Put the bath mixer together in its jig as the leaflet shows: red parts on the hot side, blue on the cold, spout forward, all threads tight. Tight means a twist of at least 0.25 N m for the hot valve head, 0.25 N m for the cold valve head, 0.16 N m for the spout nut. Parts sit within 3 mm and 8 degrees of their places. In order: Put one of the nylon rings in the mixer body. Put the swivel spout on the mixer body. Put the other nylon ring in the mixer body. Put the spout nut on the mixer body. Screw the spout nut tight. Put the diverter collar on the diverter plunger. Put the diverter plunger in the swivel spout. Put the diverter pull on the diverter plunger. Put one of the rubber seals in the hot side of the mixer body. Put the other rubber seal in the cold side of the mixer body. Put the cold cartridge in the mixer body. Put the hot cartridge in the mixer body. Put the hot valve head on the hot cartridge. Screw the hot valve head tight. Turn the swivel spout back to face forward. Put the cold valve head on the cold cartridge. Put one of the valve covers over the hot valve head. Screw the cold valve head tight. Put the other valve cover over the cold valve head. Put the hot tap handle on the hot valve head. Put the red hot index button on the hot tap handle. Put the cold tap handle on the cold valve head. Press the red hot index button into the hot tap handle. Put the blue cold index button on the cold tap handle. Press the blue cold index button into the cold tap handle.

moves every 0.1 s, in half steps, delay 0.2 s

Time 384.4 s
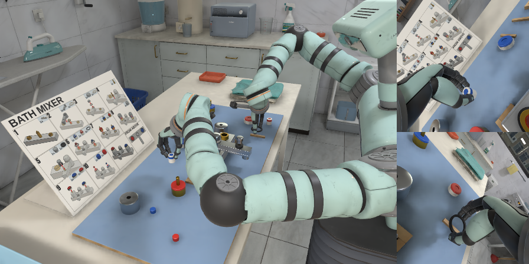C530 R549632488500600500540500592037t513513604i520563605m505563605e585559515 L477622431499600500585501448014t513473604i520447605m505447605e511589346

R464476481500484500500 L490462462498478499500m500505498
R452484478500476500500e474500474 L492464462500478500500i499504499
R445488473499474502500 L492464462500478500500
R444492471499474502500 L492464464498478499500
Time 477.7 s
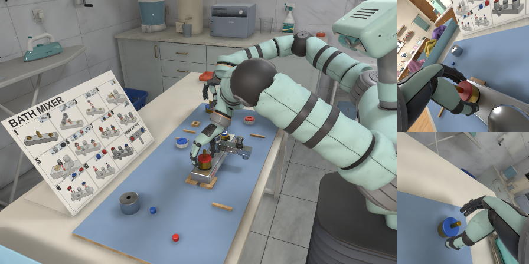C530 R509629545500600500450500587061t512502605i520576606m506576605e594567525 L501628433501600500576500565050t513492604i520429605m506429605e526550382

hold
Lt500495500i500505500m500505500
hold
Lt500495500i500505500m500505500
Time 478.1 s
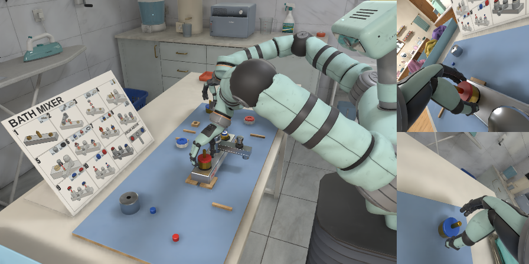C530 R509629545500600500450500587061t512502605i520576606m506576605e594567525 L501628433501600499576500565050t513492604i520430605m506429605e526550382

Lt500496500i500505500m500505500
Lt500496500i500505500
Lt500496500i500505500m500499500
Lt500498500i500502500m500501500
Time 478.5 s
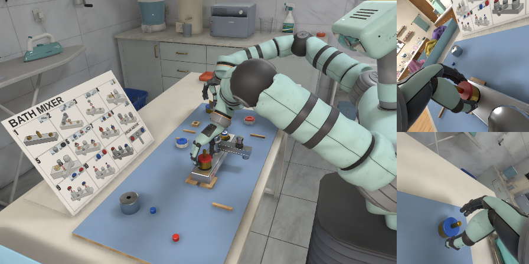C530 R509629545500600500450500587061t512502605i520576606m506576605e594567525 L501628433501600499576500565039t513487604i520435605m506434605e526550382

Lt500490499i499505499m499505499
Lt500487497i499507498m499508498
hold
Lt500487497i499509498m500508498
Li499508499
L503496497500514500500t500487498
L503496497500538500500
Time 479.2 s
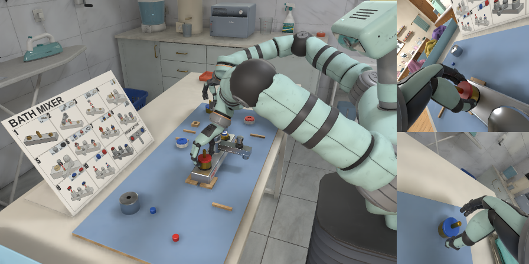C530 R509629545500600500450500587061t512502605i520576606m506576605e594567525 L501628433501600499576500565035t513484604i520437605m505436605e526550382

L503496497502556501500t500486498i499509499
L503496497502562501500t500484496i499510498m500509498
L503498497500562500500t500482496i499511498m500510498
L503496497500562500500t500481496
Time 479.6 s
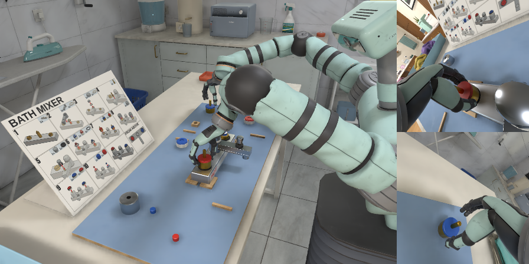C530 R509629545500600500450500587061t512502605i520576606m506576605e594567525 L501628433500600499592500539035t514484605i520437606m505436605e523551375

L503496497500562500500
L503498497500562500500
L503498497502562501500
L502498494502562499500
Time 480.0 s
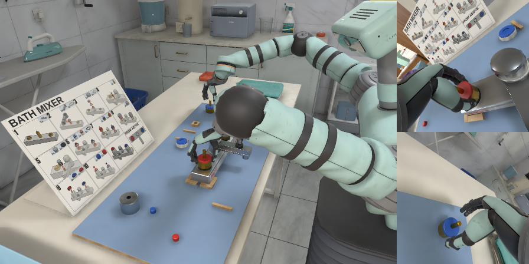C530 R509629545500600500450500587061t512502605i520576606m506576605e594567525 L502628433500600499599500487034t514484605i520438605m505436605e517557359

L501498496501562498500
L501498496500562500500
L501498496502562501500
L501498496502562501500
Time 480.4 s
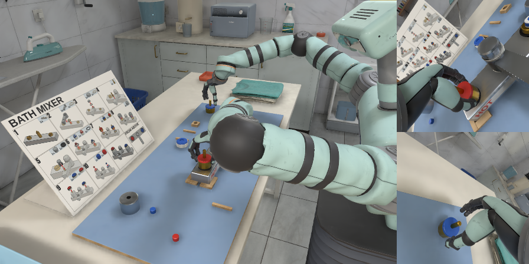C530 R509629545500600500450500587061t512502605i520576606m506576605e594567525 L502628432500600499585500448034t514484605i520438605m505437605e515563349

L501498496500562500500e499520466
L501498496501562498500
L499498496501562498500
L499498496502562501500
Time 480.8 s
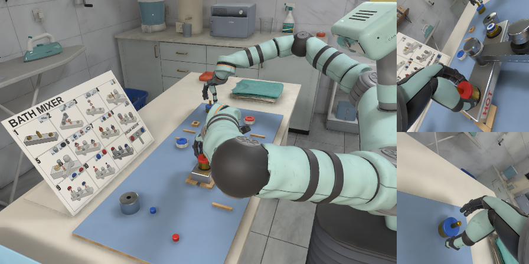C530 R509630545500600500450500587061t512502605i520576606m506576605e594567525 L502628431499600499552500415034t514484605i520438605m505436605e515568340

L499498496502562501500
L499498496500562500500t498481495
L499498496500562500500
L499498498501562498500
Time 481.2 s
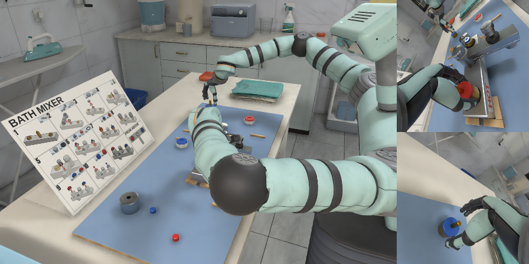C530 R509629545500600500450500587061t512502605i520576606m506576605e595567525 L502628431499600500502500400034t514484605i520438606m505437605e514575337

L499498498501562498500
L499498498500562500500
L498498499500562500500e492522548
L498498499500562500500
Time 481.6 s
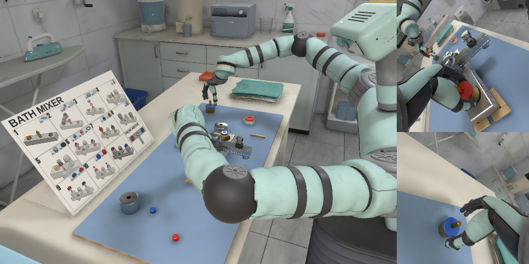C530 R509629545500600500450500587061t512502605i520576606m506576605e595567525 L501628430500600500456500410034t513484604i520438606m505436605e511583342

L499500498500562500500
L498500499500562500500
L498498499500548500500e495522551
L500498500500524500500
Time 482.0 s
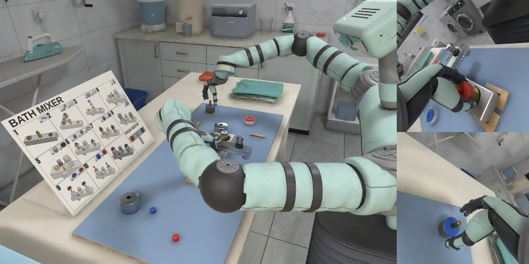C530 R509629545500600500450500587061t512502605i520576606m506576605e594567525 L501628430500600501420501440034t513484604i520438606m505436605e510586353

hold
L500498500499500502500
hold
hold
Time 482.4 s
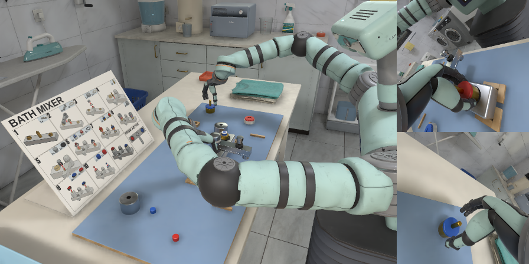C530 R509629545500600500450500587061t512502605i520576606m506576605e594567525 L501628430500600501414500449034t513483604i520438606m505436605e510588356

Lt499491498i499505499m500505499
Lt499500500i500501500m500501500
Lt500501500i500499500m500499500
Lt500501500i500499500m500499500
Lt500502500i500498500m500498500
Lt499503500i500498500m500497500
Lt499507500i499493500m500493500
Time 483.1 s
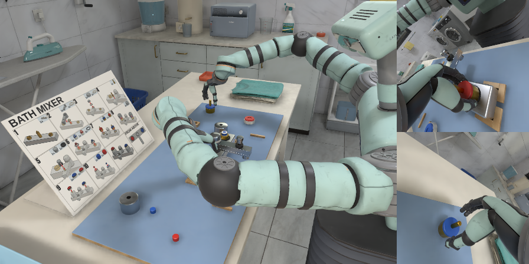C530 R509629545500600500450500587061t512502605i520576606m506576605e594567525 L500628430500600501414500449038t514486604i521435606m506434606e510588356

Lm500496500
Lt500504500i499496500
Lt500501500
Li500501500
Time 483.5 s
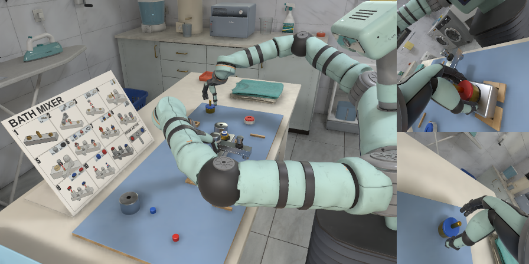C530 R509629545500600500450500587061t512502605i520576606m506576605e595567525 L500628430500600501414500449049t513491605i520430606m506429606e510588356

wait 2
L502498499500460500500
L502498499500418500500
L503496497500404500500
L503498497502404501500
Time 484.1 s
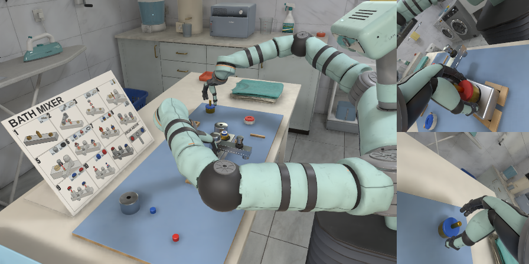C530 R509630545500600500450500587061t512502605i520576606m506576605e595567525 L501629431499600500433499425050t513492605i520430606m506429606e510587348

L502496499502404501500
L502496501502404501500e514448467
L504496501502404501500
L504496499502404501500
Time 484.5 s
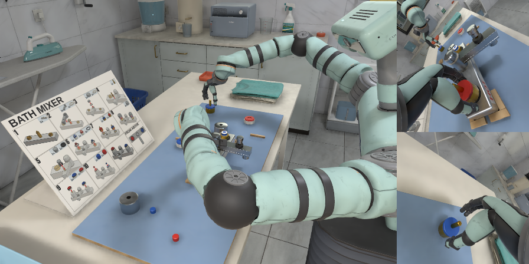C530 R509629545500600500450500587061t512502605i520576606m506576605e595567525 L501629430499600499492499400050t513492605i520430606m506429606e512582338

L502494501502404501500
L502494501502404501500
L502496501499402502500
L499496502499402502500
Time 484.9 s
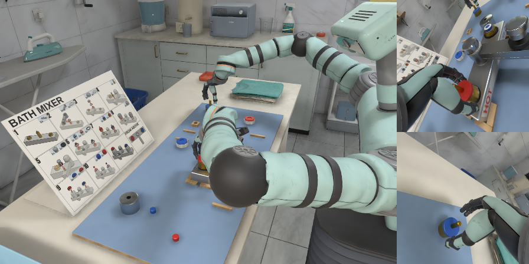C530 R509629545500600500450500587061t512502605i520576606m506576605e594567525 L502629431501600499561499420050t513492605i520430606m506429606e515571338

L499496502499404502500
L500496500498404501500
L501496498498404501500
L502496499497402503500
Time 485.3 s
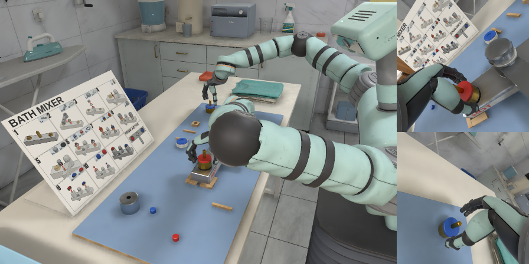C530 R509629545500600500450500587061t512502605i520576606m506576605e594567525 L502629432501600500600499491050t513492605i520430606m506429606e516561358

L501496498497404503500
L501496498498410501500e547464595
L501494498499444502500e539472566
L501492498499480502500
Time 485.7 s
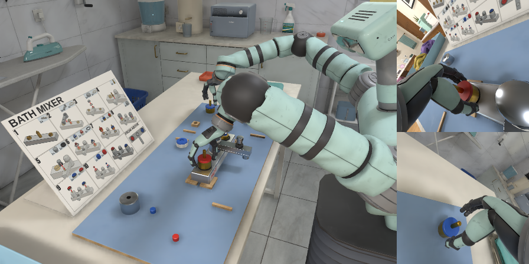C530 R509629545500600500450500587061t512502605i520576606m506576605e594567525 L501629433501600500581499559050t513492605i520430606m506429606e524551379

hold
hold
hold
L502498499
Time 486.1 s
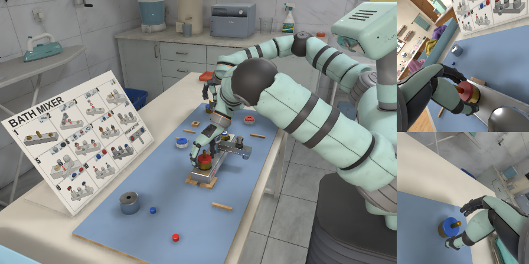C530 R509629545500600500450500587061t512502605i520576606m506576605e594567525 L501628433500600499575500566050t513492605i520430606m506429606e526550382

Lt500495500i500503500m500505500
hold
Lt500495500i500504500m500506500
Lt500496500i500505500m500506500
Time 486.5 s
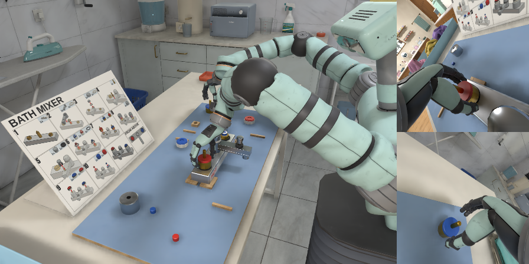C530 R509629545500600500450500587061t512502605i520576606m506576605e595567525 L501629433500600499575500566046t513490605i520431606m506431606e526550382

Lt500496500i500505500m500506500
Lt500496500i500506500m500501500
Lt500501500i500506499m500500499
Lt500497499i500503499m500504498
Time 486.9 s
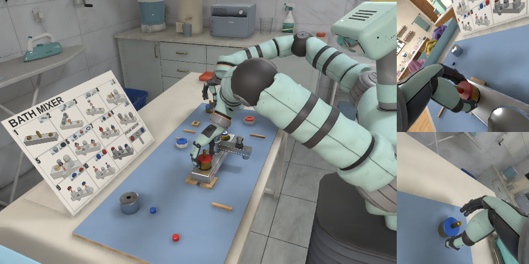C530 R509629545500600500450500587061t512502605i520576606m506576605e594567525 L501629433500600499575500566037t513486605i520437606m506436606e526550382

Lt500490498i499505499m500508498
L502496499t501483497i499508499m499510498
Lt501486498i499507499m499508499
Lm500508498
L502496499500514500500
L502496499500540500500
L503496497502556501500
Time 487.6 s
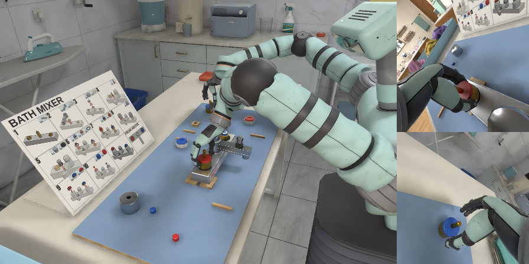C530 R509629545500600500450500587061t512502605i520576606m506576605e595567525 L501629433500600499577500564034t513485604i520438606m505437606e526550382

L503496497502560501500
L502496499500562500500t500485497i499508498m500509497
L502498499500562500500t499483496i499509498m500510497
L503498497501560498500t499487498i500507499m500508498
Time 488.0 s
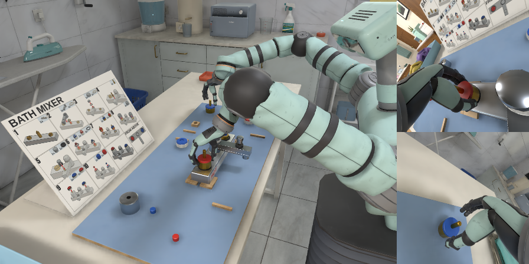C530 R509629545500600500450500587061t512502605i520576606m506576605e595567525 L501629433500600499598501521034t514485605i520438606m506437605e521552370

L503496497501560498500t499486497
L503496497500562500500t500484497i499508499m499509498
L503498497502562501500t500482496i499509498m499510497
L501498496502562499500t500481496
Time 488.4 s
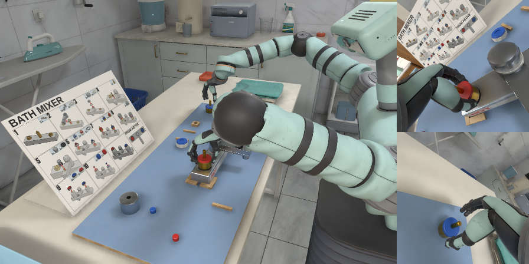C530 R509629545500600500450500587061t512502605i520576606m506576605e595567525 L502629432500600499598500481034t513485604i520439606m506437605e517557359

L502498494501560498500
L502498494500560500500
L501498496500562500500
L499498496501560498500
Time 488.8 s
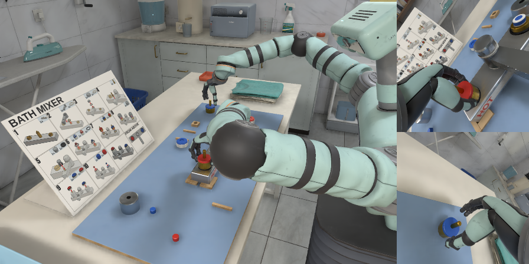C530 R509629545500600500450500587061t512502605i520576606m506576605e595567525 L502629432499600499574500433034t514484605i521439606m505437605e515565344

L501498496501560498500
L499498496501562498500
L499498496501562498500t498482496
L499498496501560498500
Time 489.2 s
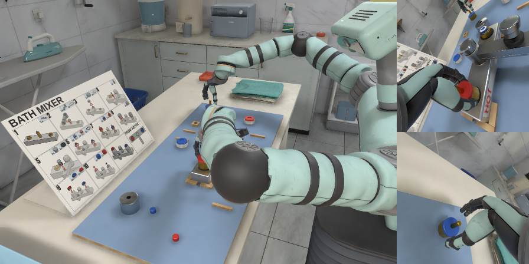C530 R509629545500600500450500587061t512502605i520576606m506576605e595567525 L502629431499600499541500409034t514484605i521438605m505437605e515569338

L499498496501560498500
L499498496501560498500
L501498498501562498500
L501498498501562498500
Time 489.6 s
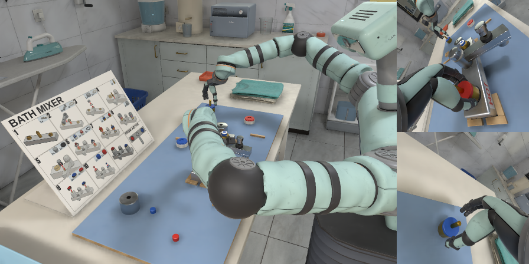C530 R509629545500600500450500587061t512502605i520576606m506576605e595567525 L502629431499600500495500400034t515484605i521438606m505437605e514575337

L499498498501560498500e490526541
L499498498498560499500t497483495i498510497m501511497
L499498496498562499500
L499498498501562498500
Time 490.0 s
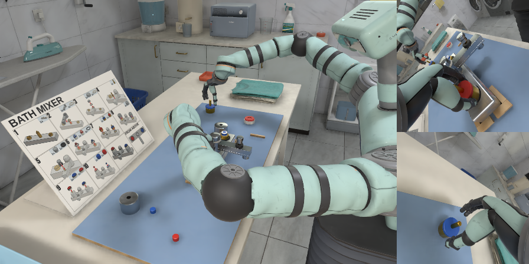C530 R509629545500600500450500587061t512502605i520576606m506576605e594567525 L501629430499600501451500413034t515483605i521438606m505436605e512582342

L501498498501562498500e494526563
L501498498498548499500
L501496498498522499500
hold
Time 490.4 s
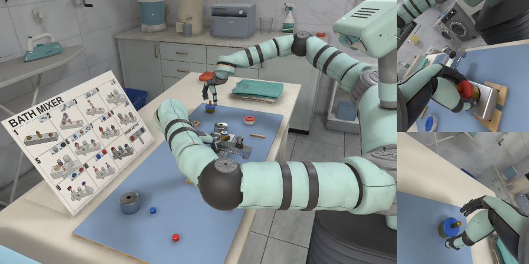C530 R509629545500600500450500587061t512502605i520576606m506576605e594567525 L500629430500600501417501444034t514483604i520437605m506436606e510587353

Lt495484496i499511498
hold
Lt497492499i499506500m500506499
Lt501500500i499500500m500501500
Lt500501500i500499500m500499500
Lt500501500i500499500m500498500
Lt499502500i500499500m500498500
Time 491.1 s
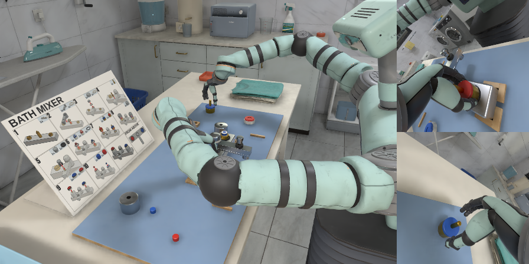C530 R509629545500600500450500587061t512502605i520576606m506576605e594567525 L500629430500600501414500448037t516485604i520435605m505435606e510587356

L502498499t499503500i500498500m500498500
Lt499507500i500493499m500495499
Lt498506500
Li500497500m500498500
hold
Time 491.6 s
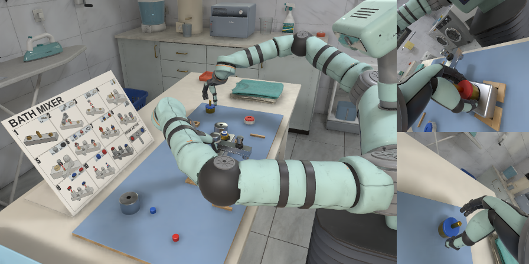C530 R509629545500600500450500587061t512502605i520576606m506576605e594567525 L500629430500600501414500448046t515489604i520430605m505430605e510587356

hold
Li500501500
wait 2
L502496499499460502500
L502496499499418502500
L504496495502406501500
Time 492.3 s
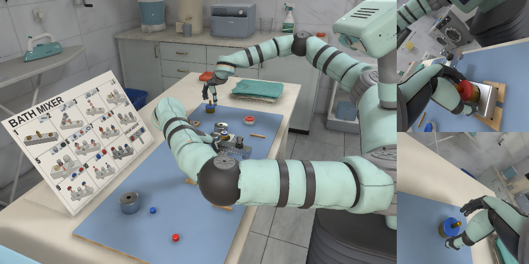C530 R509629545500600500450500587061t512502605i520576606m506576605e594567525 L500629430500600500417500445050t513492604i520429605m505430606e510587353

L503496497502404501500
L502496499502402501500
L504496501502404501500
L504496501502404499500
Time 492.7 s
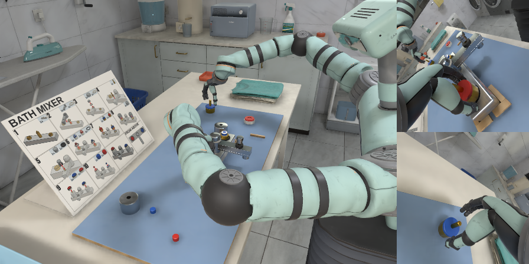C530 R509629545500600500450500587061t512502605i520576606m506576605e594567525 L501629430499600499474499403050t513492604i520429605m505430606e513581338

L504496501502404499500
L504496501502404501500e503456526
L502496501499404502500
L501496502499404502500
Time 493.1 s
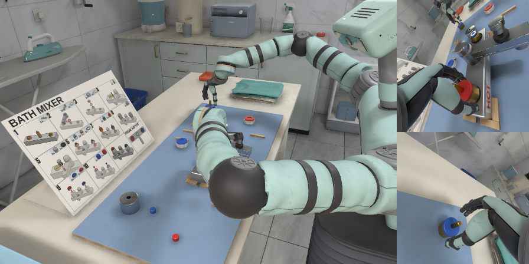C530 R509629545500600500450500587061t512502605i520576606m506576605e594567525 L502629431500600499545499411050t513492604i520429605m505430606e515571338

L501494502499404502500
L502496501499404502500
L502496501499404502500
L500496500497402503500
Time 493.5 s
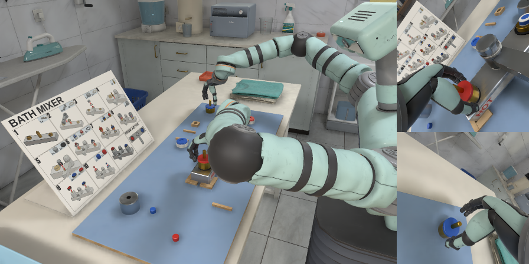C530 R509629545500600500450500587061t512502605i520576606m506576605e594567525 L502629432501600500590499456050t513492604i520429605m505430606e515565349

L498496499498402501500
L501496498498404501500
L501496498498410501500e549462596
L502494499499444502500
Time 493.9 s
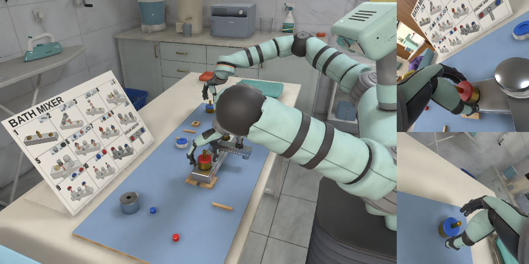C530 R509629545500600500450500587061t512502605i520576606m506576605e594567525 L501629433501600500596499528050t513492604i520429605m505430606e519556369

L502494499499480502500
hold
hold
hold
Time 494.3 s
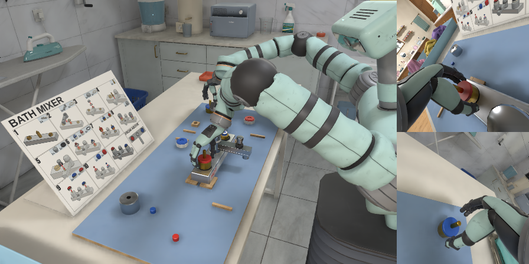C530 R509629545500600500450500587061t512502605i520576606m506576605e594567525 L501629433500600500575500566050t513492604i520429605m505430606e526550382

L502496499
Lt499494500i500505500m500505499
hold
Li500505500m500505500
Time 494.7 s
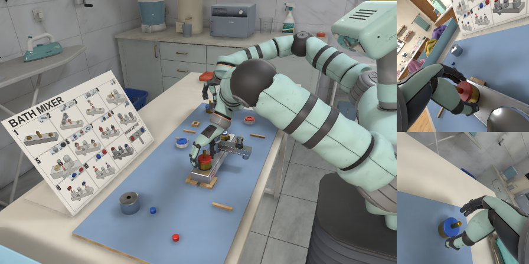C530 R509629545500600500450500587061t512502605i520576606m506576605e594567525 L501629433500600499575500566050t513492604i520430605m505430606e526550382

Lt500496500i500505500m500505500
Lt500496500i500505500m500505500
Lt500496500i500505500m500499500
Lt500497500i500501500m500502500
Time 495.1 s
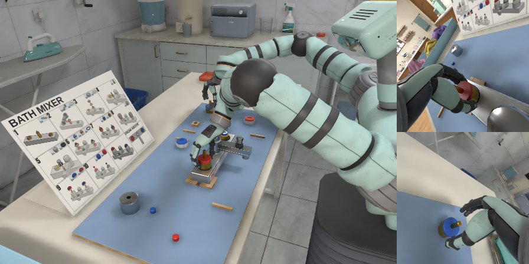C530 R509629545500600500450500587061t512502605i520576606m506576605e594567525 L501629433500600499575500566038t512486604i520436605m505435605e526550382

Lt501490498i500504499m500506498
L503498497500514500500t501484497i499507499m500509498
L503498497500540500500
L501496496500556500500t500484497i499509499m500510498
L501498496500562500500t499483496i499510498
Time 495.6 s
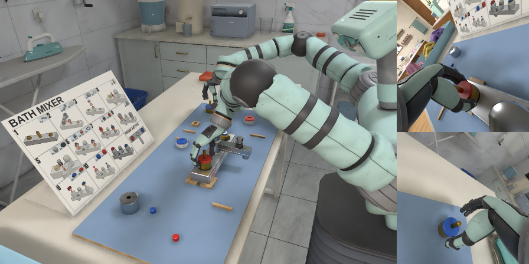C530 R509629545500600500450500587061t512502605i520576606m506576605e594567525 L501629433500600499581500559034t514484604i520437605m505436605e526550381

L501498496502562501500t496482496i499510498m500510497
L503496497502562501500t494482496
L503498497500562500500t491482495
L502498494500562500500t489483495
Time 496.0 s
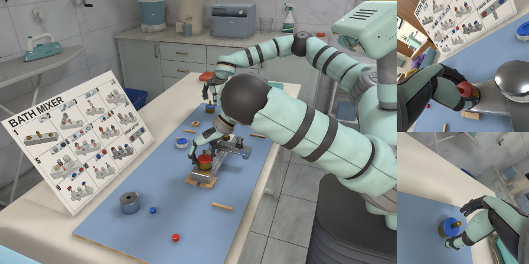C530 R509629545500600500450500587061t512502605i520576606m506576605e594567525 L501629433500600499599500517032t520483604i520439605m505437605e521553369

L503498490501564498500
L501498488501564498500t487485496m500510497
L500498487500562500500t493486497m500509498
L498498485500562500500
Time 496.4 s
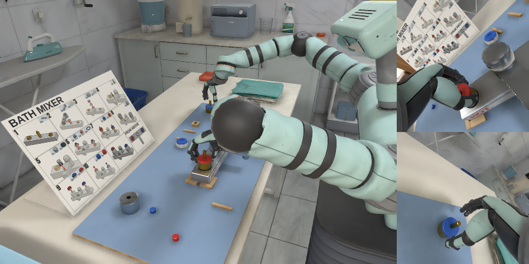C530 R509630546500600500450500587061t512502605i520576606m506576605e595567525 L502629433500600499595500469026t522479603i519442605m505437605e516559356

L498498485502564499500t491486496i500508498m500512497
L498498487502564499500
L498498487500562500500
L496498486500562500500
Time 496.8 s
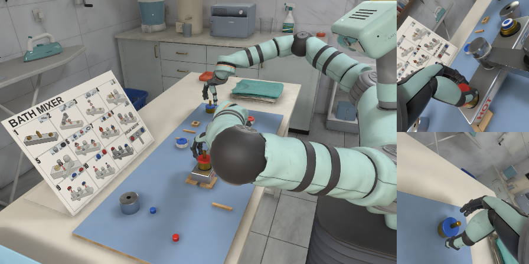C530 R509630546500600500450500587061t512502605i520576606m506576605e595567525 L503629433499600500566500425016t528470602i520444604m505439605e515567342

L494496486501562498500
L492496485501562498500
L489498486500562500500t487496500i499507499m500513497
L489498488502562501500
